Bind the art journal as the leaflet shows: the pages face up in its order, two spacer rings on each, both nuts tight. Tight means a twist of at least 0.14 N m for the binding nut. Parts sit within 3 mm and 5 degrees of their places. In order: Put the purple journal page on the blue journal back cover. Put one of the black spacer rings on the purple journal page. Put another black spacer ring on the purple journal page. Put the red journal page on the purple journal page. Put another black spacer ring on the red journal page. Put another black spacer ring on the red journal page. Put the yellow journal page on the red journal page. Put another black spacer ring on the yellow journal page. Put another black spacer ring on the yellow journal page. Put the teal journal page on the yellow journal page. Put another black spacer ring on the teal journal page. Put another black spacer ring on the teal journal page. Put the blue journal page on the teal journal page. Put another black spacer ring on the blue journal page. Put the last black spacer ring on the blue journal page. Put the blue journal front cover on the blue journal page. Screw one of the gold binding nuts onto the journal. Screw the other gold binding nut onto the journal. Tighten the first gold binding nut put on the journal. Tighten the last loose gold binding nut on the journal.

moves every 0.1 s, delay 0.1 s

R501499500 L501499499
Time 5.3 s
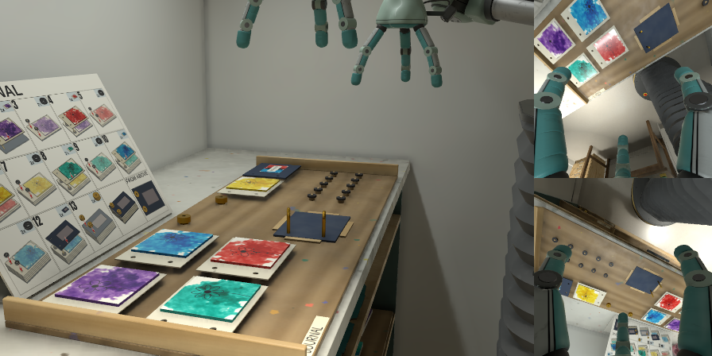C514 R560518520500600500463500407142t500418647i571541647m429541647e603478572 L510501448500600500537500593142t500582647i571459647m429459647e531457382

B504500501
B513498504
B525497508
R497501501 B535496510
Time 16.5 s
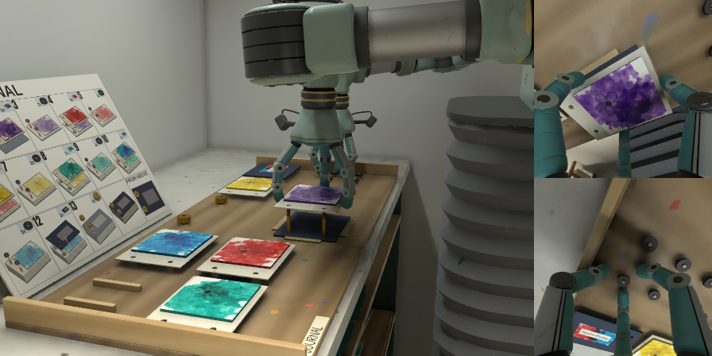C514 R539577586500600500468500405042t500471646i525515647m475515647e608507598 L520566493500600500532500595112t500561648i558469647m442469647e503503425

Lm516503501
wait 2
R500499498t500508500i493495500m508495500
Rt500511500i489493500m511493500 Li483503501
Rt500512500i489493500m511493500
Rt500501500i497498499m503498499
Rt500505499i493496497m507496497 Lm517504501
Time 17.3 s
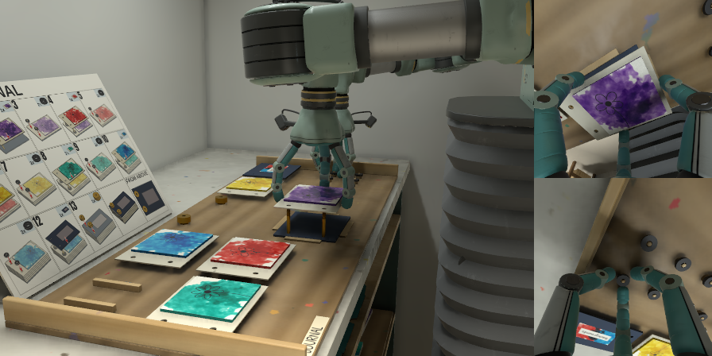C514 R539577585500600500468500405019t500482647i515508647m485509647e608507598 L520566493500600500532500595112t500561648i558469647m442469647e503503425

Rt500506498i492496496m508495496
hold
hold
Lm517503501
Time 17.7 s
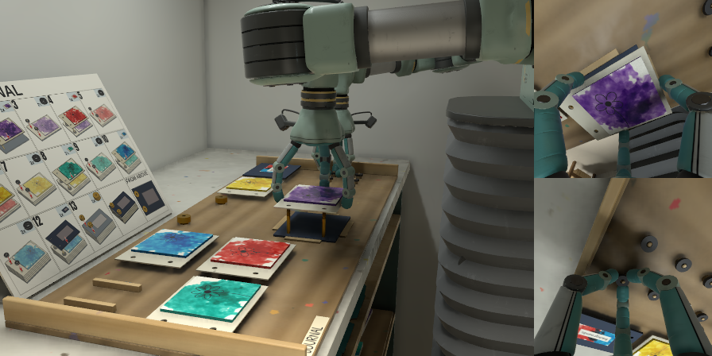C514 R539577586500600500468500405015t500484646i513507646m487507646e608507598 L520566493500600500532500595112t500561648i558469647m442469647e503503425

Rm507497497
hold
Lt500497500
hold
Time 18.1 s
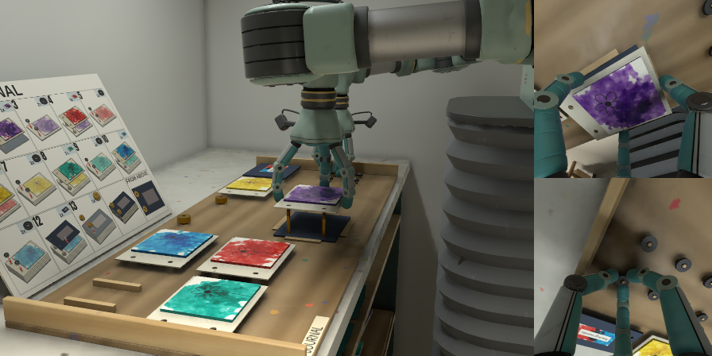C514 R539577586500600500468500405015t500484646i513507646m487507646e608507598 L520566493500600500532500595112t500561648i558469647m442469647e503503425

hold
L501499498
hold
L501500498
L500501498
Lm518503501
hold
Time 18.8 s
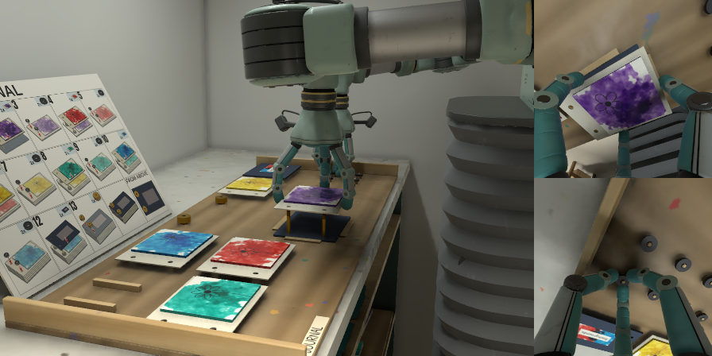C514 R539577586500600500468500405015t500484646i513507646m487507646e608507598 L520567493500600500532500595112t500561648i558469647m442468647e503503425

hold
L502503499i483503501
L502508500
L502509500m517504501
L501507499
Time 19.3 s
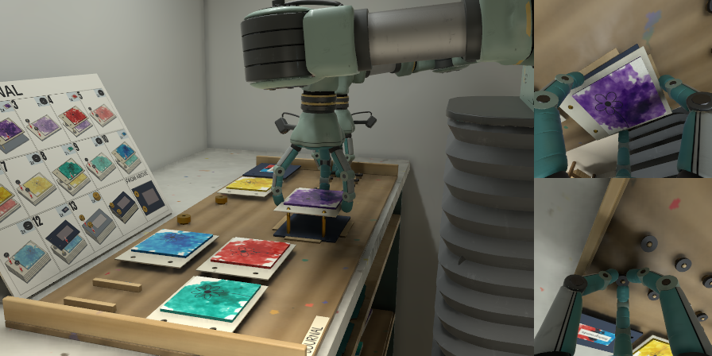C514 R539577586500600500468500405015t500484646i513507646m487507646e608507598 L520569493500600500532500595113t500561648i558469647m442468647e503505425

Lt500498500
Li482503501
L500499499m518504501
hold
Lm517503501
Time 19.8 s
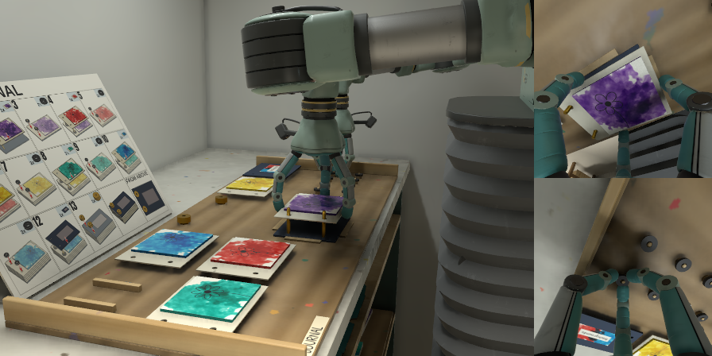C514 R539577586500600500468500405015t500484646i513507646m487507646e608507598 L520570493500600500532500595113t500561648i558469647m442468647e503505425

L501500499i483502501
L501504499
L501509498
L501513499
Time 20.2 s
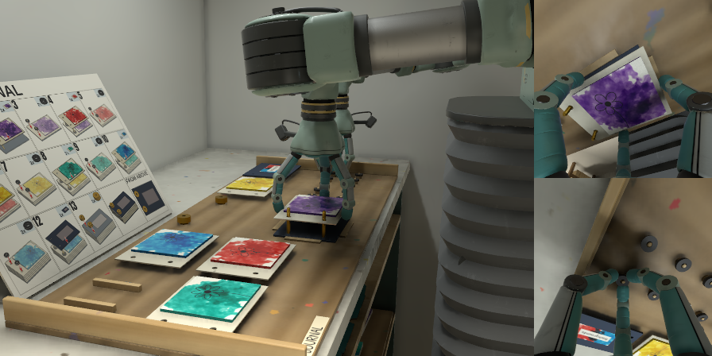C514 R539577586500600500468500405015t500484646i513507646m487508646e608507598 L520572493500600500532500595113t500561648i558468647m442468647e504506425

L500513499
L500508499i482503501
L501503499
L501500499
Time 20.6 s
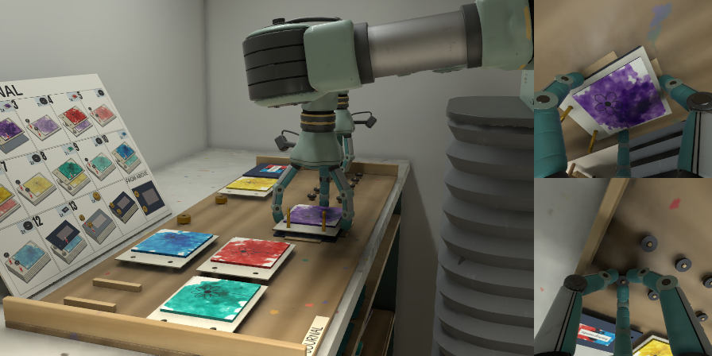C514 R539577586500600500468500405015t500484646i513507646m487508646e608507598 L520576493500600500532500595113t500561648i558468647m442468647e504509425

hold
hold
R501491499 Lt500499500i488503501m512503501
R501481498 Li496501501m504501501
R499466493 Lt500501500i501500500m499500500
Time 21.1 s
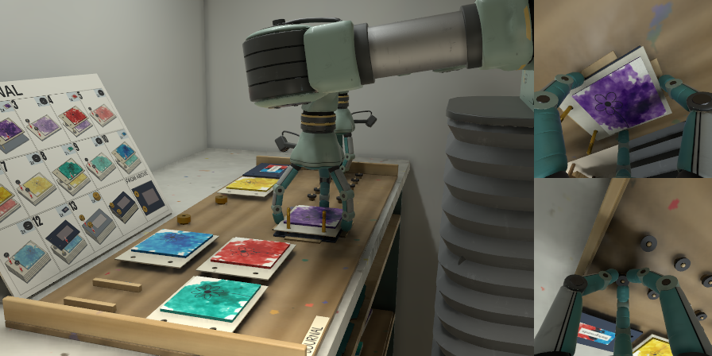C514 R539575586500600500468500405015t500484646i513507646m487508646e608506599 L520576493500600500532500595113t500561648i558468647m442468647e504509425

R496457485 L501498498t500502500i502499500m498499500
R491462467i494498498 Lt500504500i502498500m498498500
R487474451 L500496498t500505500i503498500m497498500
R484488439 L500490499t500508500i504496500m496496500
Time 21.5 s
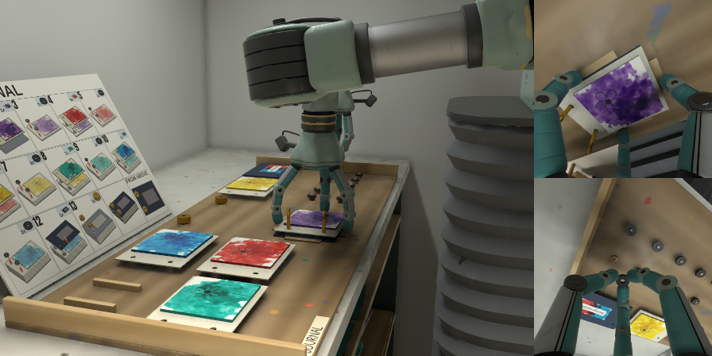C514 R536562576500600500468500405015t500484646i513507646m487508646e603502598 L520576493500600500532500595120t500565648i561466647m439466647e504509425

R482495436 L500481500t500507499i503497500m498497500
R481498435 L499467497t500506499i501498500m499498500
R482499435 L495459490
R482498435e453504475 L486465474
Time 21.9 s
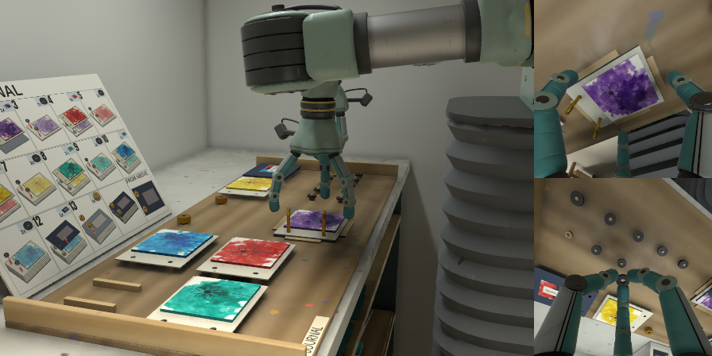C514 R529562553500600500468500405015t500484646i513507646m487508646e588504592 L519566492500600500532500595130t500573647i564464647m437463647e503502424

R482498434 L477480459
R481498434 L471492449499500500500
R482499434 L469498446e499499447
R483499436 L469499446e501498447
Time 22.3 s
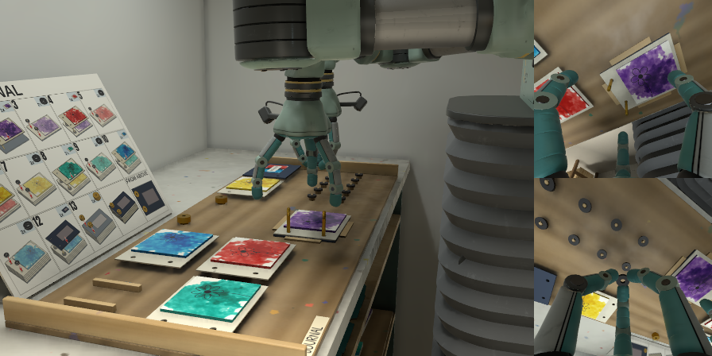C514 R522561530500600500468500405015t500484646i513507646m487508646e570505580 L509561476500600500532501595131t500573647i564464647m437463647e501497407

R483498436 L469499446e504496448
R483500436 L470499446e507496448
R483497436 L470497446499500501500
R483497436 L470499448499500501500
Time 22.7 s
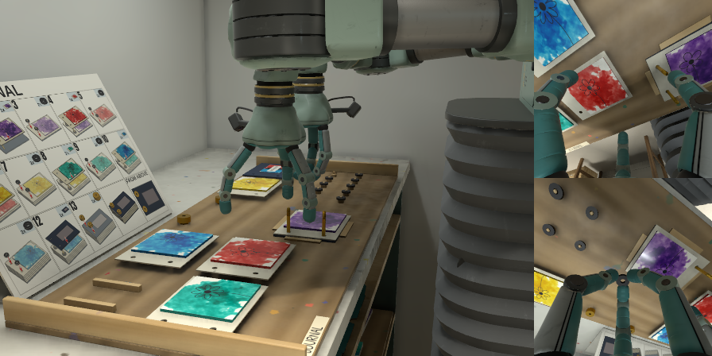C514 R515561507500600500468501405015t500484646i513507646m487508646e555507564 L498561457500600499532501595131t500573647i564464647m437463647e503496387

R484500437 L473505453
R483502440 L481510466
R485504446 L489513480
R489509461 L497510492
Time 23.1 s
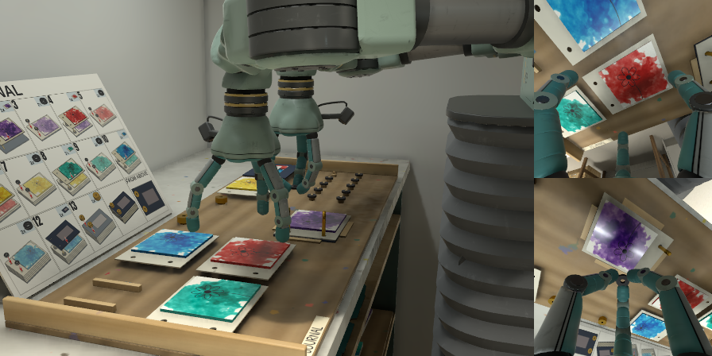C514 R509562484501600501468501405015t500484646i513507646m487508646e544508545 L490565443500600499532501595131t500573647i564464647m437463647e507496376

R495511477
R498508491i493498497m507497497
R501503497
R501500500
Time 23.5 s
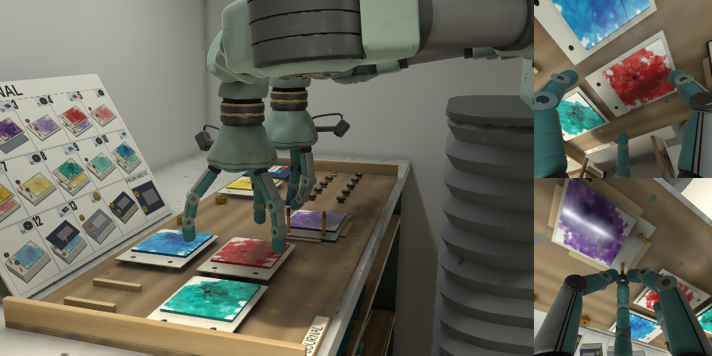C514 R507565478500600500468500405015t500484646i513508646m487508646e542510539 L489566442499600498532502595131t500573647i564464647m437463647e507497376

hold
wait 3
R502499502 L501498502
R502499503 L502498503
hold
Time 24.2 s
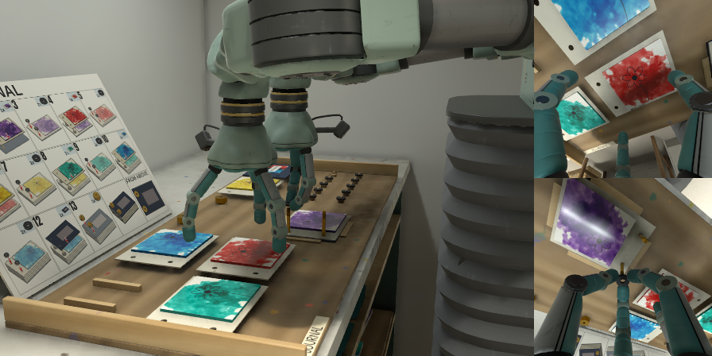C514 R507566478500600500468500405015t500484646i513508646m487508646e542510539 L489566443499600498532502595131t500573647i564464647m437463647e507497376

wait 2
L501499500
hold
R502500500
R502502500
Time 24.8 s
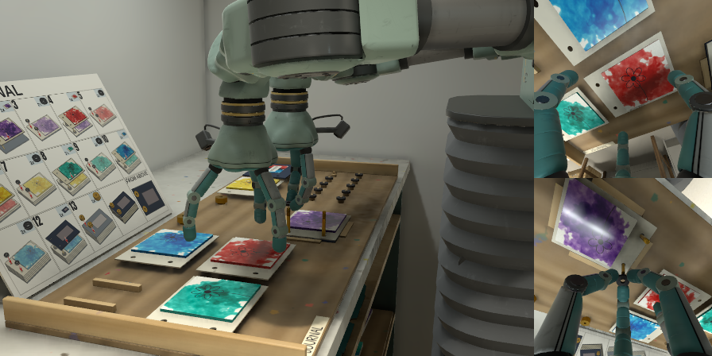C514 R507566479500600500468500405015t500484646i513508646m487508646e542510539 L489566443499600499532502595131t500573647i564464647m437463647e507497376

R502503500
R501502501
R501501501
R501501500
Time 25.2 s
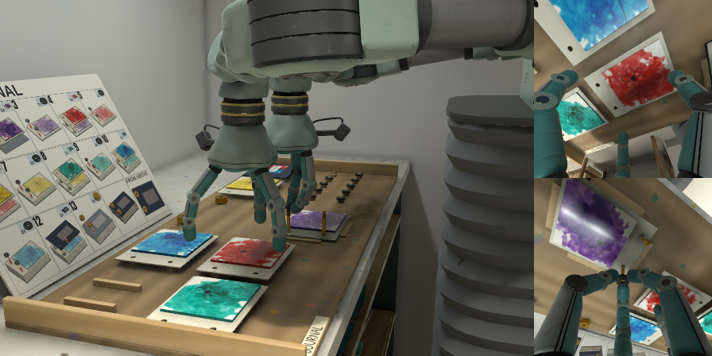C514 R507567479500600500468500405015t500484646i513508646m487508646e543511539 L489566443499600498532502595131t500573647i564464647m437463647e507497376

hold
R502500501
hold
R501500502
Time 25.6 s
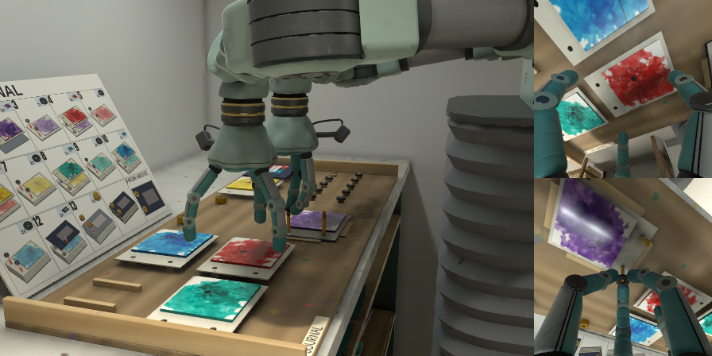C514 R507568479500600500468500405015t500484646i513508646m487508646e543511539 L489566443499600499532502595131t500573647i564464647m437463647e507497376

hold
hold
Ri493496496m508497496
hold
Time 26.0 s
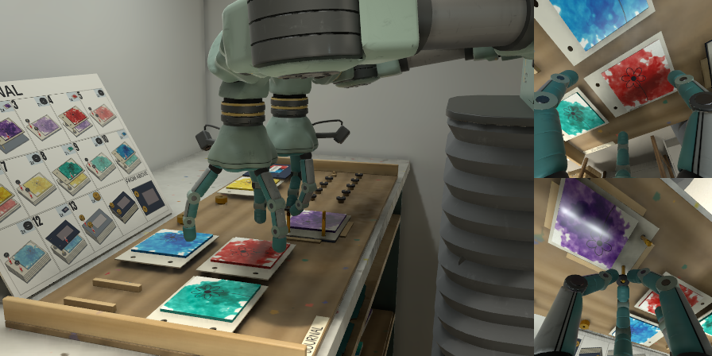C514 R507568479500600500468500405014t500484646i512508646m487508646e543512539 L489566443499600498532502595131t500573647i564464647m437463647e507497376

hold
R502503500
R501506501
R501507501t500503499i493499497m507497497
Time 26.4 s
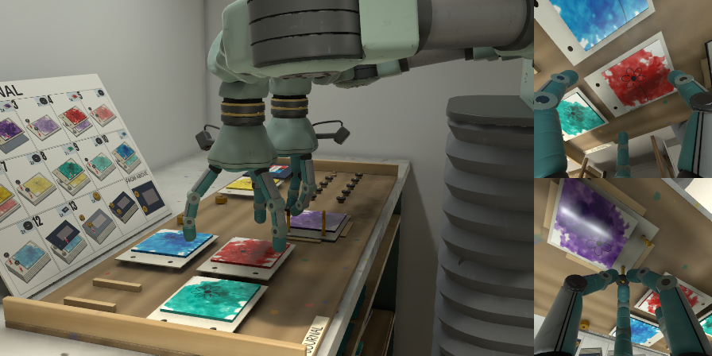C514 R507569479500600500468500405014t500484646i513507646m488508646e543512539 L489566443499600498532502595131t500573647i564464647m437463647e507497376

R500504501
R502502500
R503500499
R503500500
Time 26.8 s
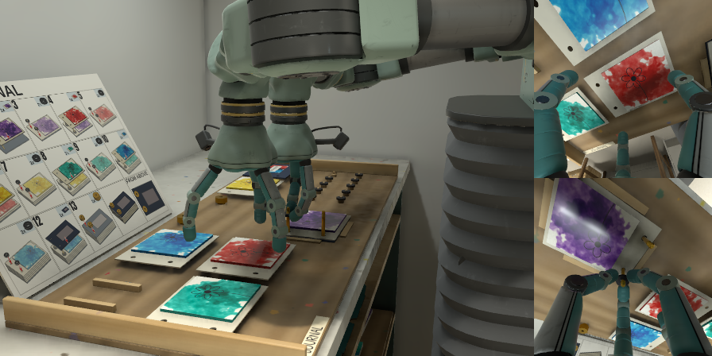C514 R507571479500600500468500405014t500484646i512507646m487508646e543513539 L489566443499600498532502595131t500573647i564464647m437463647e507497376

R501500502
R500500501
R500501500
R501503499m507496496
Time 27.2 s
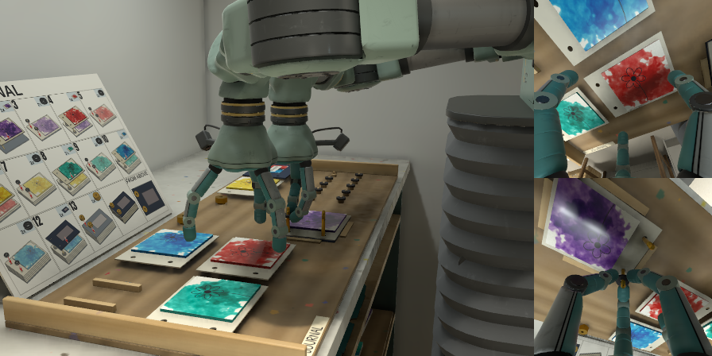C514 R507571479500600500468500405014t500484646i512507646m487508646e543514539 L489566443499600498532502595131t500573647i564464647m437463647e507497376

R502507500
R502509501
R502509501
R501506501
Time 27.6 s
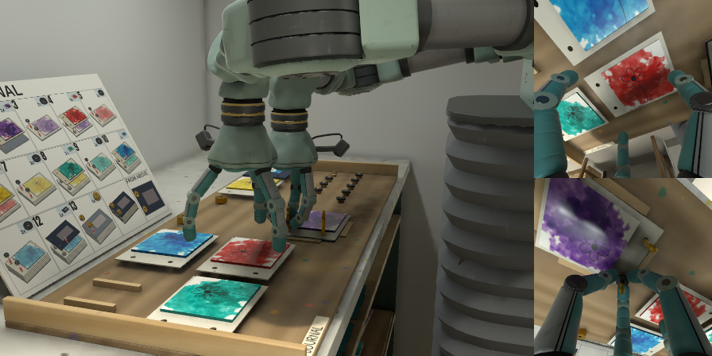C514 R507574479500600500468500405014t500484646i512507646m487508646e543516539 L489566443499600498532502595131t500573647i564464647m437463647e507497376

hold
hold
hold
Rt500503499i495499498m505497498
Rt500501499i498500499m502499499
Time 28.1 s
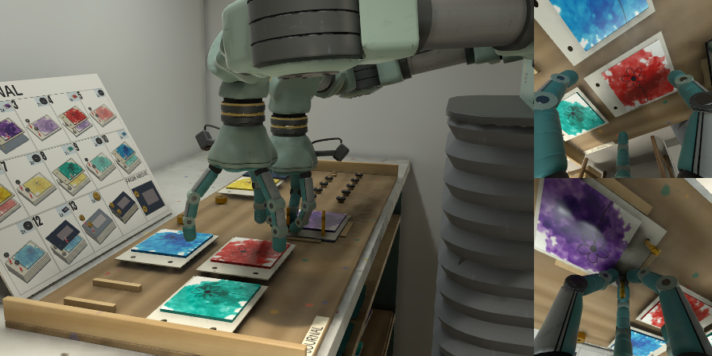C514 R507575479500600500468500405014t500484646i512507646m487508646e544516539 L489566443499600498532502595131t500573647i564464647m437463647e507497376

R502498501t500499500i501500500m499500500
Rt500498500i502501500m498501500
R501498501t500496500i503502500m498502500
Rt500495500i504502500m497502500
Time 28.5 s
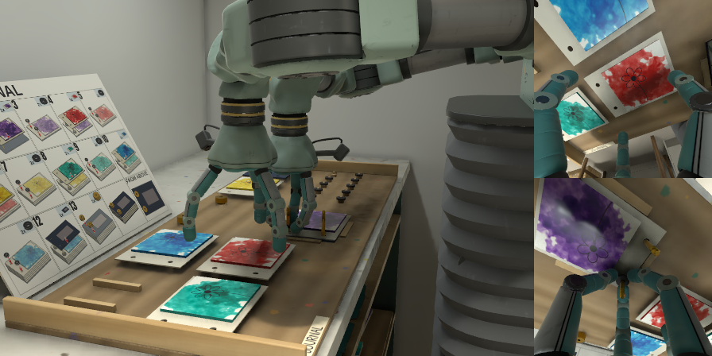C514 R507575479500600500468500405018t500483646i514508646m485509646e544516539 L489566443499600498532502595131t500573647i564464647m437463647e507497376

Rt500487500i510506500m491505500
Rt500486500m491505500
Rt500486501i507504501
Rt500491501
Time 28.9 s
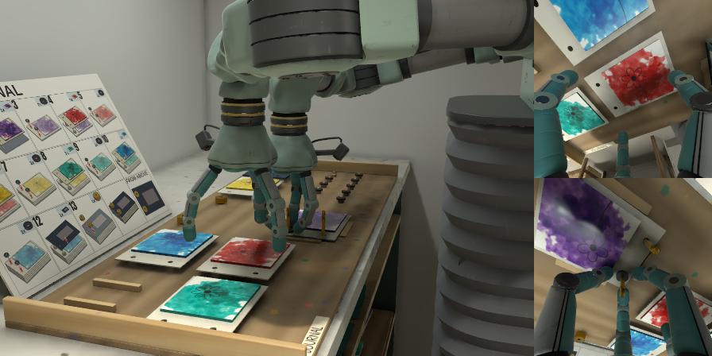C514 R507575479500600500468500405039t500471646i523513646m478513646e544516539 L489566443499600499532502595131t500573647i564464647m437463647e507497376

hold
Rt500497501
R502497501t500499501
R502490501t500500501
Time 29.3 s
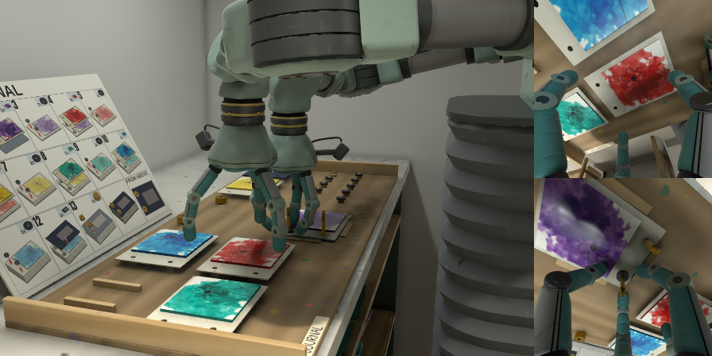C514 R507575479500600500468500405045t500466647i525514647m475515646e544516539 L489566443499600499532502595131t500573647i564464647m437463647e507497376

R502481502t500502501
R505468507t500505500
R510461516
R519468531
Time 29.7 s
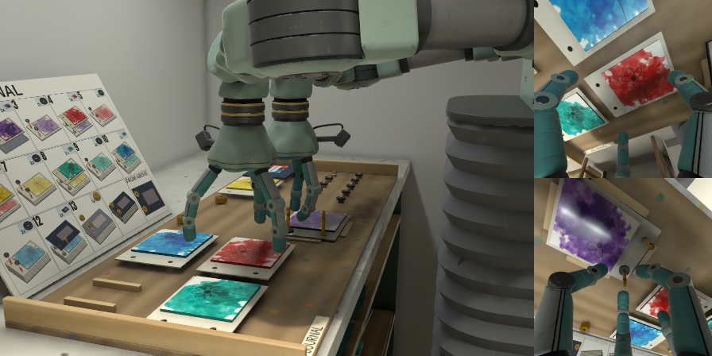C514 R508566481500600500468500405043t500469647i525514647m475515646e543510542 L489566443499600499532502595131t500573647i564464647m437463647e507497376

R526482544
R531493552
R532497555
R532498555
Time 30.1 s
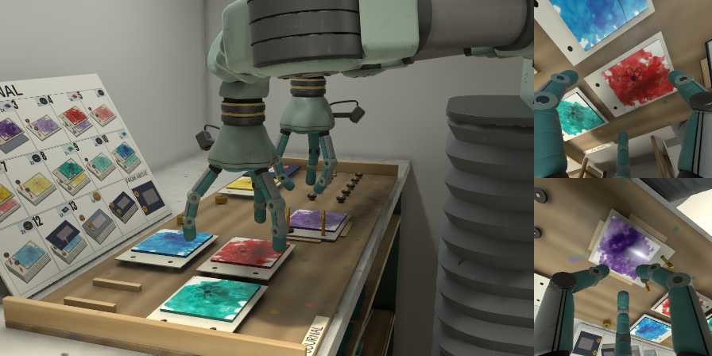C514 R518561498500600500468500405042t500470647i525514647m475515646e552508560 L489566443499600498532502595131t500573647i564464647m437463647e507497376

R532499555
R532499554
R532501554
R529508549
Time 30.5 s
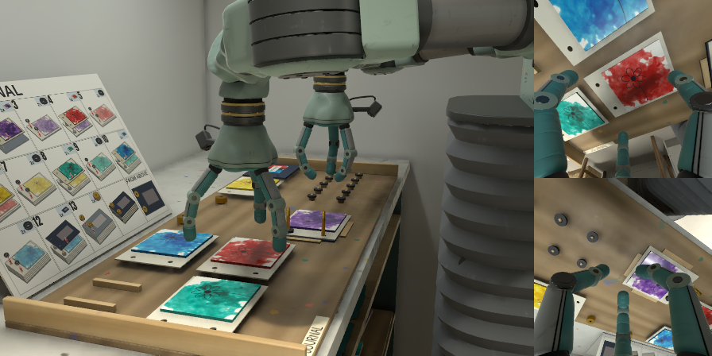C514 R529561518500600500468500405042t500470647i525514647m475515646e567507577 L489566443499600499532502595131t500573647i564464647m437463647e507497376

R525517541
R516522525
R508522512
R502514503
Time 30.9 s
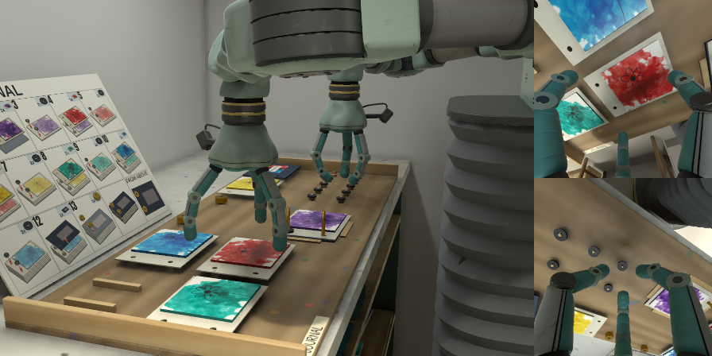C514 R536568529500600500468500405042t500470647i525514647m475515646e578511585 L490566443499600498532502595131t500573647i564464647m437463647e507497376

R501506500
hold
hold
hold
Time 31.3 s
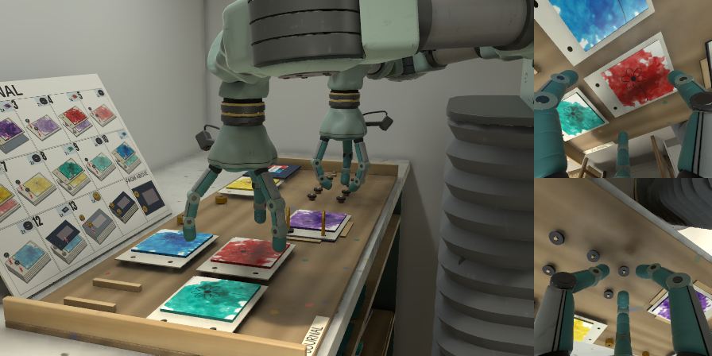C514 R536570529500600500468500405042t500470647i525514647m475515646e578512585 L489566443499600498532502595131t500573647i564464647m437463647e507497376

hold
hold
R500499499
hold
R500499499
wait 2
R501506499
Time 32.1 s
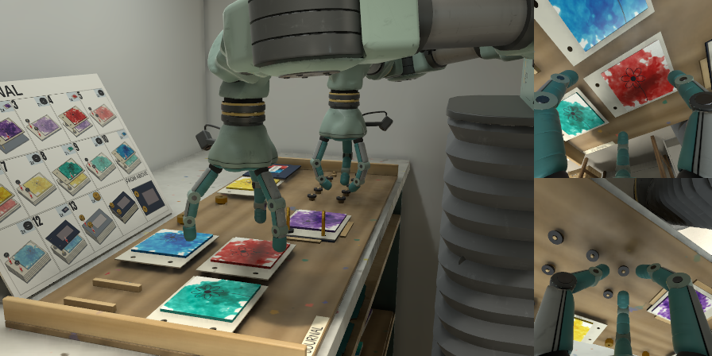C514 R536570529500600500468500405042t500470647i525514647m475515646e578512585 L489566443499600498532502595131t500573647i564464647m437463647e507497376

R501513499
R501518499
R501516500
R501511500
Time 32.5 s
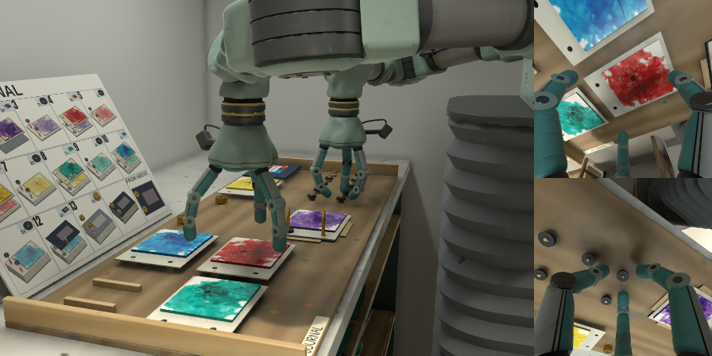C514 R536576529500600500468500405042t500470647i525514647m475515646e578515584 L489566443499600498532502595131t500573647i564464647m437463647e507497376

hold
hold
hold
Rt500509500i492495500m506496501
Rt500513500i489494500m510494501
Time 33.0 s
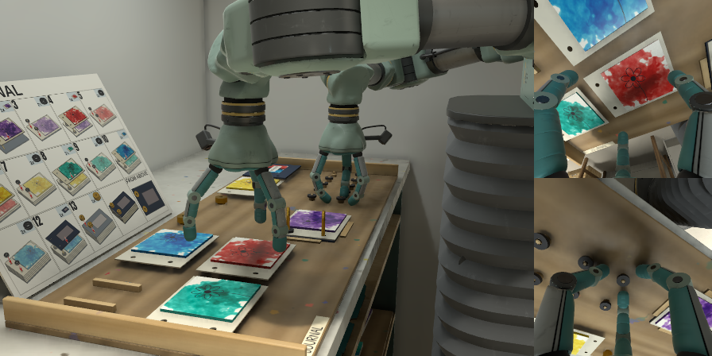C514 R536577529500600500468500405040t500472647i524514647m476514647e579516584 L489566443499600498532502595131t500573647i564464647m437463647e507497376

Rt500513500i489493500m510494500
Rt500503499i497498499m504498499
Rt500506497i493496496m508495496
R502500500t500507497i492495496m509495496
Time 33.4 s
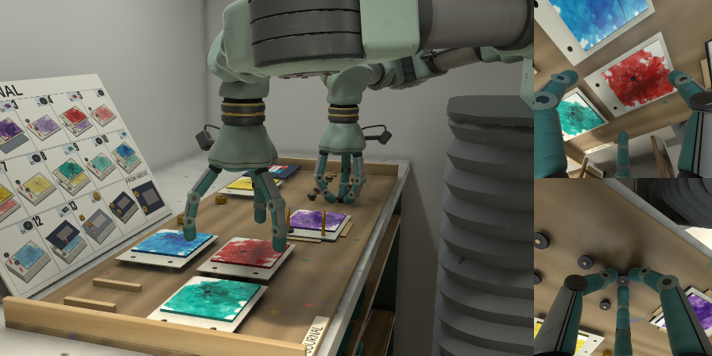C514 R536577529500600500468500405018t500483646i514508646m485509646e579516584 L489566443499600498532502595131t500573647i564464647m437463647e507497376

Ri493496497
Rm506496498
hold
R501497500t500503499i497499500m504496498
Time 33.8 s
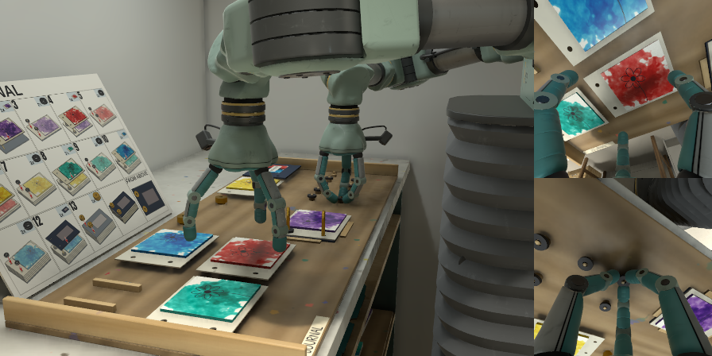C514 R536577529500600500468500405012t500486646i511506645m487508646e579516584 L489566443499600498532502595131t500573647i564464647m437463647e507497376

R501492499i499500500m503496498
R500483498i498500500
R499470495t500503499i498500499
R497461489
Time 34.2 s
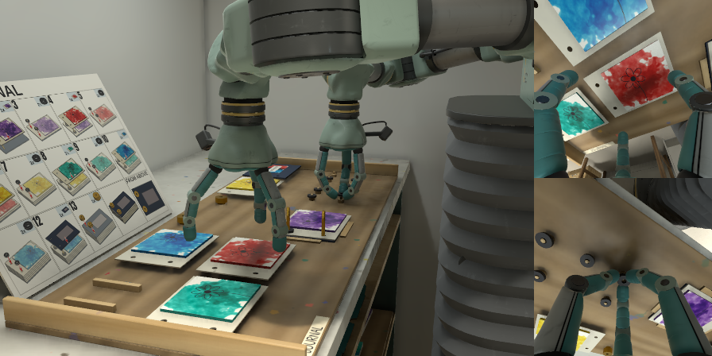C514 R536572528500600500468500405013t500486646i512507646m487507646e578513584 L489566443499600498532502595131t500573647i564464647m437463647e507497376

R494463474
R491472459
R487484447
R485492442i496498498m504499498
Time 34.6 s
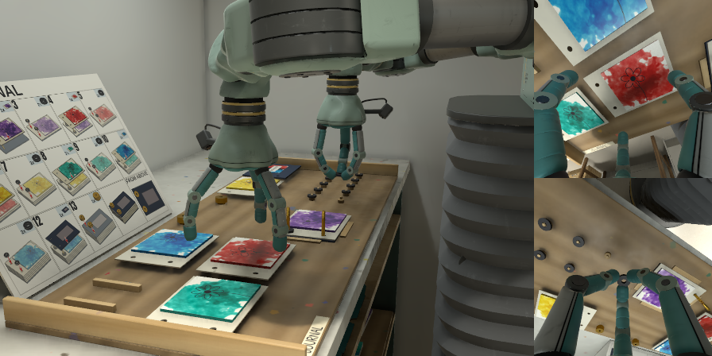C514 R532562516500600500468500405014t500485646i512507646m486507646e566508576 L489566443499600498532502595131t500573647i564464647m437463647e507497376

R485497440
R485498440
R485498440
R485499440
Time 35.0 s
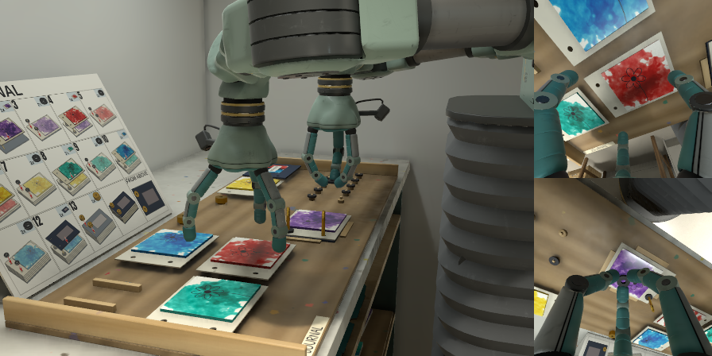C514 R526561494500600500468501405015t500485646i513508646m486508646e551509558 L489566443499600498532502595131t500573647i564464647m437463647e507497376

R487502444
R489505451i495497498m506498498
R493509466
R496511481
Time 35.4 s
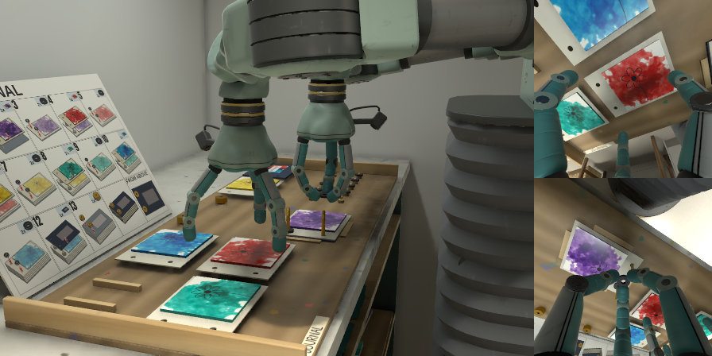C514 R521563476501600501468501405015t500486646i513507646m486508646e543511542 L489566443499600499532502595131t500573647i564464647m437463647e507497376

R499509493
hold
hold
hold
